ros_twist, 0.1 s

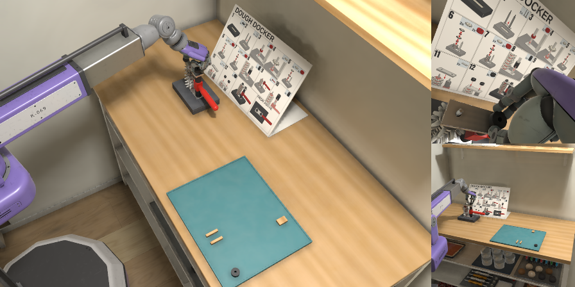R 808 -79 164, 0 1 -100, 81 -58 -1, 17, tips 15 30 122, 24 62 123, 6 62 123, -8 29 64, -17 31 57. Base. Camera 29 -940 1172, 45 44 -78, 70 -71 0

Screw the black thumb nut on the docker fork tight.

twist: {linear: {x: 0.003, y: -0.005, z: 0.000}, angular: {x: -0.03, y: -0.03, z: -1.45}}
gripper: {position: 0.003}
thumb: {thumb_x: 0.000, thumb_y: 0.000, thumb_z: 0.000}
index: {index_x: 0.000, index_y: 0.000, index_z: 0.000}
middle: {middle_x: 0.000, middle_y: 0.000, middle_z: 0.000}
ring: {ring_x: 0.000, ring_y: 0.000, ring_z: 0.000}
little: {little_x: 0.000, little_y: 0.000, little_z: 0.000}
cmd_vel: {linear: {x: 0.000, y: 0.000}, angular: {z: 0.00}}
